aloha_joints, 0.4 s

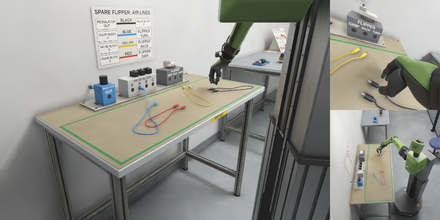R joints -57 68 49 12 124, 89 -741 899, 5 11 -99, 46 -88 -7, 23, tips 15 28 125, 24 66 125, 7 66 125, -10 40 66. Torso joints 858. Base. Camera 156 597 1245, 16 -92 -37, -99 -16 -1
[-0.999, 1.183, 0.862, 0.204, 2.170, 0.24, 0.015, 0.028, 0.125, 0.024, 0.066, 0.125, 0.007, 0.066, 0.125, -0.010, 0.040, 0.066, 0.858, 0.000, 0.000, 0.000]

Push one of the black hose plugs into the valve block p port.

[-0.990, 1.171, 0.844, 0.224, 2.149, 0.24, 0.015, 0.028, 0.124, 0.024, 0.066, 0.125, 0.006, 0.066, 0.126, -0.010, 0.040, 0.066, 0.858, 0.000, 0.000, 0.000]
